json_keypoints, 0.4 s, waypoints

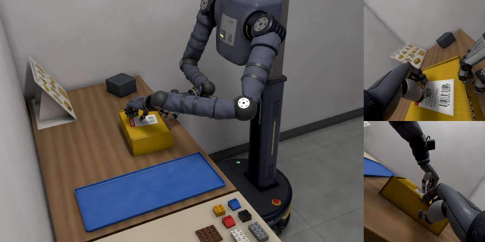R 434 55 867, 70 8 -71, 71 8 70, 28, tips 15 29 125, 21 65 126, 0 79 127, -13 65 122, -28 66 109. L 566 43 899, 14 -35 -93, -33 86 -38, 16, tips 16 -31 125, 21 -62 126, 4 -62 126, -12 -63 122, -28 -65 109. Base. Camera 941 1440 1733, -32 -79 -52, -91 41 -5
{"right": {"points": [350.6, 45.7, 952.7, 417.3, 52.9, 850.4, 451.0, 56.6, 883.7], "thumb": [15.1, 29.3, 124.8], "index": [21.1, 64.8, 125.6], "middle": [0.4, 78.7, 127.0], "ring": [-12.7, 65.0, 121.8], "little": [-28.0, 66.5, 109.5]}, "left": {"points": [549.3, 85.0, 1010.3, 560.2, 58.1, 892.5, 571.9, 27.3, 906.0], "thumb": [16.1, -31.5, 124.5], "index": [20.9, -62.2, 125.7], "middle": [4.2, -62.1, 125.8], "ring": [-12.3, -63.3, 121.8], "little": [-27.8, -65.3, 109.3]}, "base": [0.0, 0.0, 0.000]}

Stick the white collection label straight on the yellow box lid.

{"right": {"points": [361.5, 41.3, 930.0, 426.5, 46.8, 828.0, 451.4, 49.0, 849.3], "thumb": [15.2, 28.9, 124.8], "index": [21.1, 64.9, 125.7], "middle": [4.7, 41.6, 116.8], "ring": [-12.6, 64.9, 122.0], "little": [-27.9, 66.7, 109.3]}, "left": {"points": [553.6, 84.5, 1006.8, 563.2, 59.1, 888.2, 576.2, 25.4, 902.9], "thumb": [16.3, -27.9, 125.3], "index": [20.9, -61.5, 124.8], "middle": [4.2, -62.1, 125.1], "ring": [-12.3, -63.2, 121.8]}, "base": [-0.2, 0.0, 0.000]}
